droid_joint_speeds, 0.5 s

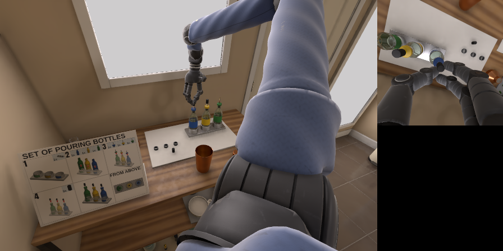R joints -12 119 -11 89 -67 37 25, 554 -825 244, -4 14 -99, 34 93 12, 0, tips 0 -14 177, 15 15 179, -15 2 175. Torso joints 753. Base. Head -57 36. Camera 102 -84 704, 44 -67 -59, -84 -54 0

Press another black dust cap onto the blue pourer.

[0.00, 0.00, 0.00, 0.00, 0.00, 0.01, -0.01, 1.00, 0.000, 0.003, -0.002, 0.000, 0.000, 0.000, 0.000, -0.001, -0.002, 0.000, 0.000, 0.000, 0.000, 0.00, 0.00]
